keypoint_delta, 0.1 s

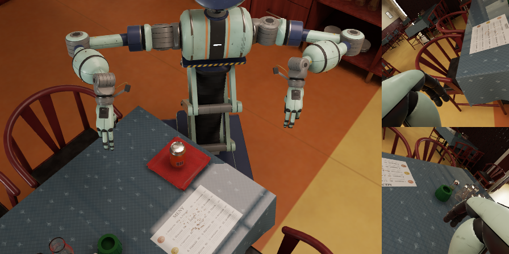R -289 1181 915, 0 100 0, -3 1 -100, 90, tips 15 -6 125, 24 100 125, 6 100 125, -10 40 66. L 399 1203 1032, 1 100 -1, 8 1 100, 59, tips 15 -10 124, 24 -84 126, 6 -84 126, -10 -40 66. Camera 1384, 1 78 63, 100 -1 0

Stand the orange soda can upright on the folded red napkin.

done
